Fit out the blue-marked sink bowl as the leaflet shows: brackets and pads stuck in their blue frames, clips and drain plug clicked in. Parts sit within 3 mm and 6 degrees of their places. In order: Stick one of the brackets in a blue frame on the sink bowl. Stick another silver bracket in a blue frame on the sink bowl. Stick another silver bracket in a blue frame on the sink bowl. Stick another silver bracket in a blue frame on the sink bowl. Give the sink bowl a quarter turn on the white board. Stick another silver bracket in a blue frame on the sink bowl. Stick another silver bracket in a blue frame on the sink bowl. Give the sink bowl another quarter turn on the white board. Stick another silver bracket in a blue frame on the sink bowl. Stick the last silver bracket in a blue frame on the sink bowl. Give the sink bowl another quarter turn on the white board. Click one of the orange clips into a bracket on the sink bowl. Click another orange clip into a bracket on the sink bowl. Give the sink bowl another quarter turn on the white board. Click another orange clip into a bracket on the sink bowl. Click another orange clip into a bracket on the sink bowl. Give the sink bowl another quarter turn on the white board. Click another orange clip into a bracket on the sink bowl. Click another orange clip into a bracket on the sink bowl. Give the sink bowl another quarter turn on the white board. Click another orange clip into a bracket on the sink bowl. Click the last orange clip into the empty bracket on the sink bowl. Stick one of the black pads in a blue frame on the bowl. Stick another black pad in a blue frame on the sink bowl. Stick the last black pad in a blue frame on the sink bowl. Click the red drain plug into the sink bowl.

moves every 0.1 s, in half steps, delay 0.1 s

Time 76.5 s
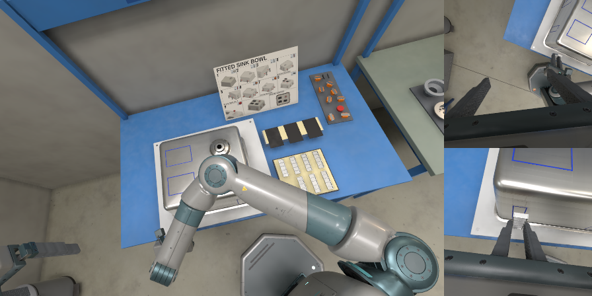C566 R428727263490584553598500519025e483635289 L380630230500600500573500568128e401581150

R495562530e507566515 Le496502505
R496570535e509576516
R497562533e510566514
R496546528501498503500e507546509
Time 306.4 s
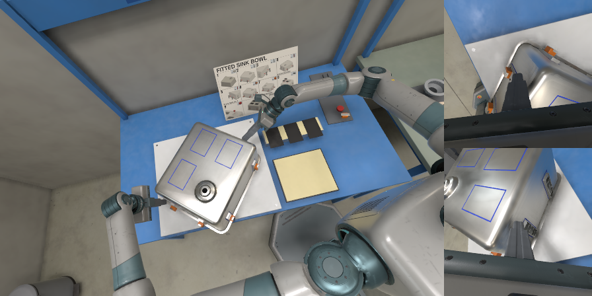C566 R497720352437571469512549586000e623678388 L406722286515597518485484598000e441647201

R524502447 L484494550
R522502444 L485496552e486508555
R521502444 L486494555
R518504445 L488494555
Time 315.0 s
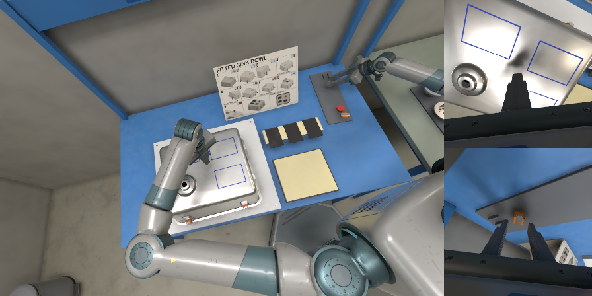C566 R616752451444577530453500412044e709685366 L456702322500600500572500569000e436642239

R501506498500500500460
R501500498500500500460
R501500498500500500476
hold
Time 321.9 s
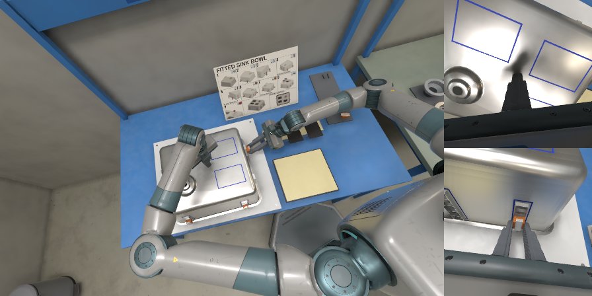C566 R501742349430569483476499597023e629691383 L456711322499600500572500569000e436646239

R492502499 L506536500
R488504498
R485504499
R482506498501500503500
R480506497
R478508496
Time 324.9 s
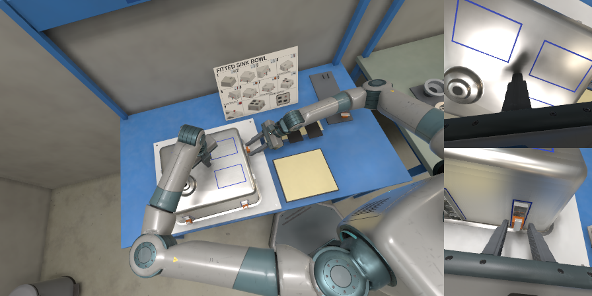C566 R503741351430569483476499597044e631691384 L456711322500600500572500569000e436646240

R581476528500502487500
R609478540500504477500
R632482548500504466500e571424539
R648490556499506455500e569414540
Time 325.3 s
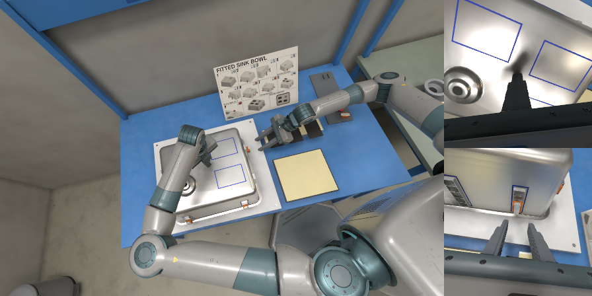C566 R520738357439578485478501598044e641684389 L456711322500600500572500569000e436646240

R655494559500506449493e562410535
R659500560501508445500e554418528
R661502561502510441500e545424523
R662504563503510439500e538430518
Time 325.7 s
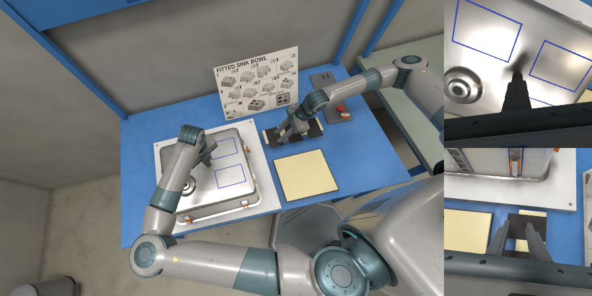C566 R543738365460591488483506598037e651670394 L456711322499600500572500569000e436646240

R662504563503512439500e529434515
R662504563504512437500
R662504563504512437500
R661504561505512438500
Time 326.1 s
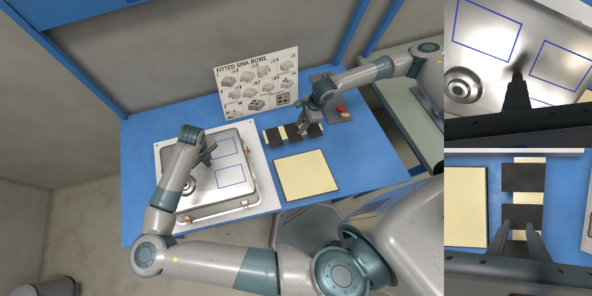C566 R572738377496600492493508599037e657660396 L456711322499600500572500569000e436646240

R661504561505512438500
R661504561507512441500
R663506561506512443500e525476501
R663508561507510445500e532478499
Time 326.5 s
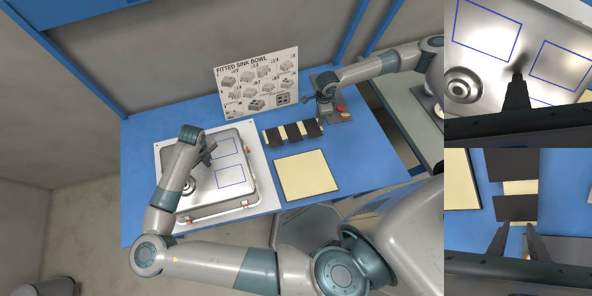C566 R598739386526596494502505600037e662656396 L456711322499600500572500569000e436646240

R658512562508508450500
R641512556506506460500
R621514548505504468500
R593512536504502478500
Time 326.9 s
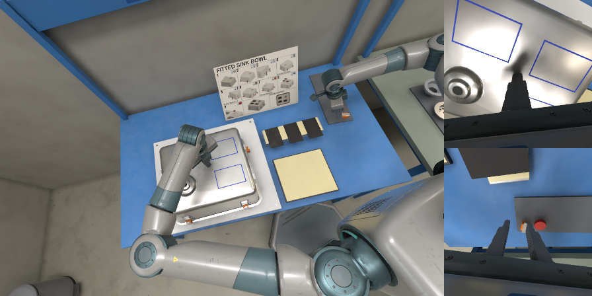C566 R621741395546589496507501600037e669654395 L456711322499600500572501569000e436646240

R565512526503502486500
R537506516
hold
hold
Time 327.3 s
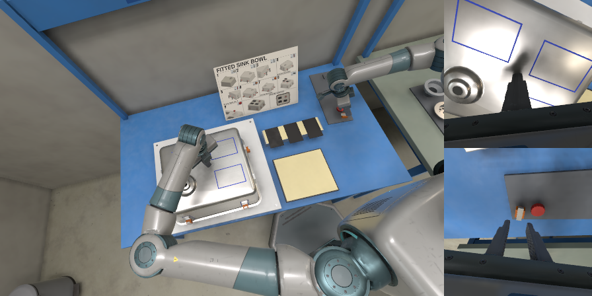C566 R628743398550587496507500600037e673655394 L456711322499600500572501569000e436646240

R502500501
hold
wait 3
R496500499
hold
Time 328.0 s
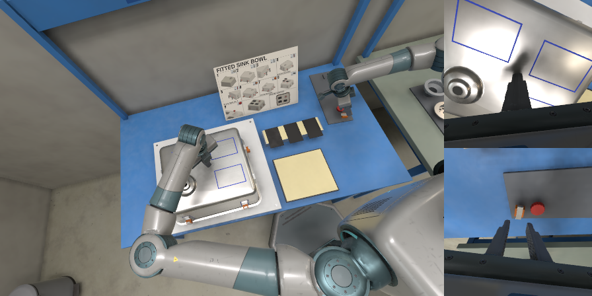C566 R628743397550587496507500600037e673655394 L456711322499600500572501569000e436646240

hold
hold
hold
R504514501
R508528501
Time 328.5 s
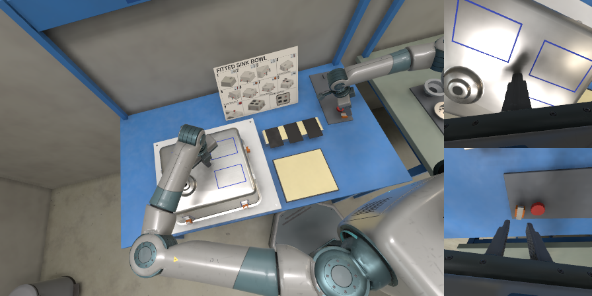C566 R628743397550587497507500600037e673655394 L456711322499600500572501569000e436646240

R510538502500498500500
R508538501
R506534502
R502530501
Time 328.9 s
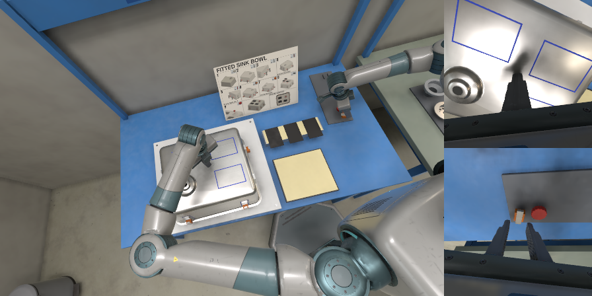C566 R629749398550587497507500600037e673658393 L456711322499600500572501569000e436646240

R500528500
R498526499e491508501
hold
R497510501500500500463
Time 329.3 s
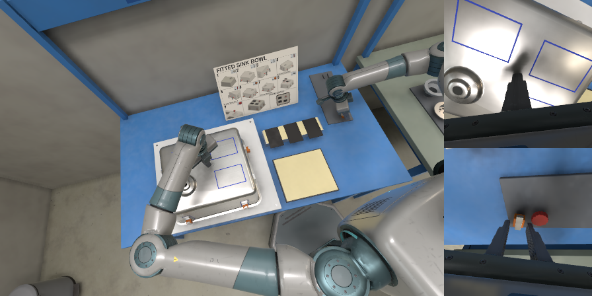C566 R629753397550587497506500600037e672659393 L456711322499600500572501569000e436646240

hold
hold
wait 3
R496484499
R491466495499500502500
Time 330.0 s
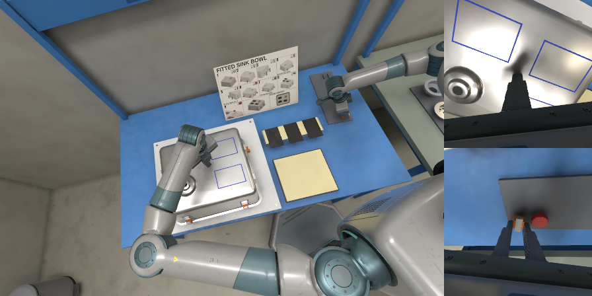C566 R629753398550587497506500600023e672659393 L456711322499600500572501569000e436646240

R478446484501500509500
R462434469501498515500
R434434446501496528500
R410438427499496538500
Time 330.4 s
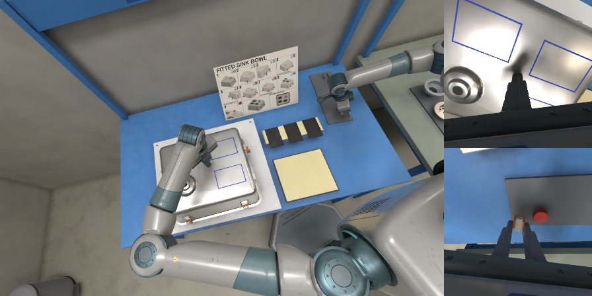C566 R625745394545589498506499600023e675655393 L456711322499600500572501569000e436646240

R390452411498494546500e506484500
R380464403497492550500
R374476401497490554500
R371484398497488556500
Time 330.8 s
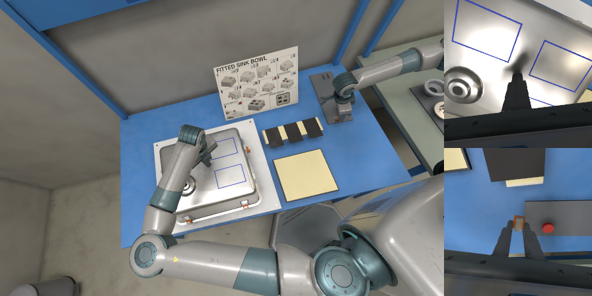C566 R606737379518598500501500600023e675654394 L456711322499600500572500569000e436646240

R369488399496486558500
R367490398496486558500
R364492399493486559500e480544497
R364494399493484559500
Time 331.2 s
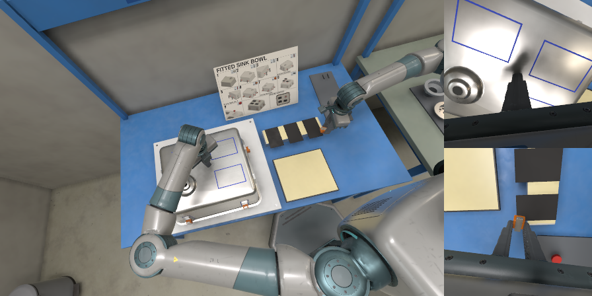C566 R585735362487599498493501600023e672660393 L456711322499600500572501569000e436646240

R364494401493484561500
R363494403493484561500
R362492405491486560500
R362492405489486560500
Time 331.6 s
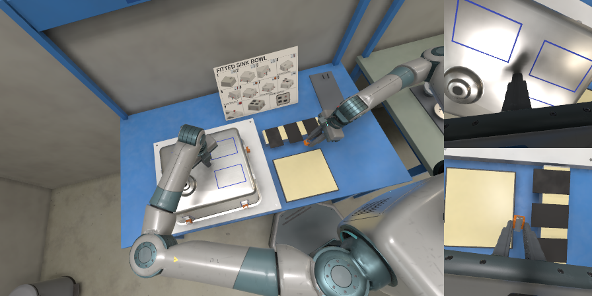C566 R566734349459591493485501599023e667671392 L456711322499600500572500569000e436646240

R362490405490488558500e458600470
R362490405488490555500e450606463
R362490405490492552500e435610455
R366492406490494545500e428614446
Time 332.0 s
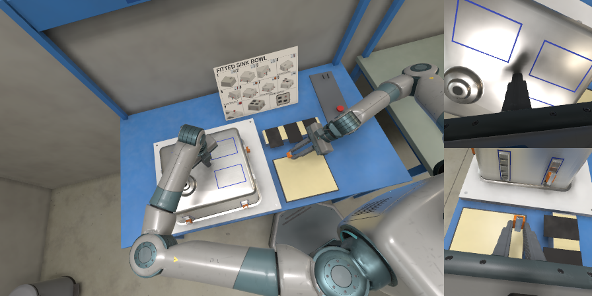C566 R543733333435574484478501598023e659687387 L456711322499600500572500569000e436646240

R380492416493498538500e424602445
R397494426494500528500
R421496443497500520500
R443498458
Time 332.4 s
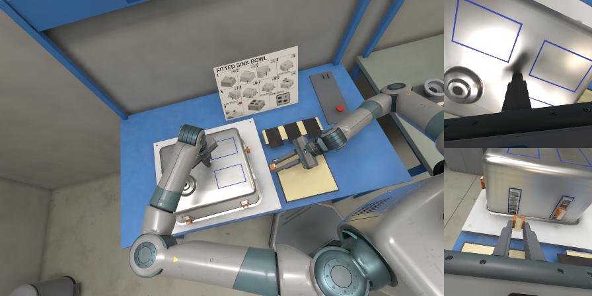C566 R523731319421558480476501597023e646701379 L456711322500600500572500569000e436646240

R466500477
hold
hold
hold
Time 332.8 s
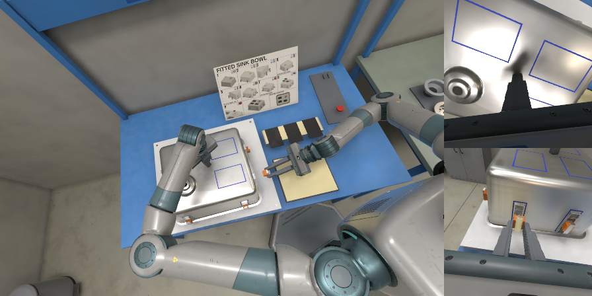C566 R519731316420556480476500597023e643704376 L456711322500600500572500569000e436646240

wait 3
R502502501
hold
hold
R490516498499500502500
R479532494
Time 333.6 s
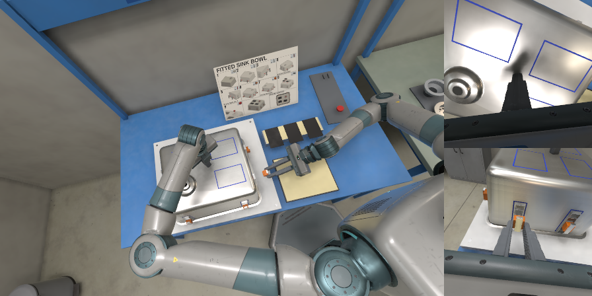C566 R519731316420556480476500597023e643705376 L456711322500600500572500569000e436646240

R467548490
R464552489
R467542492
R474530495
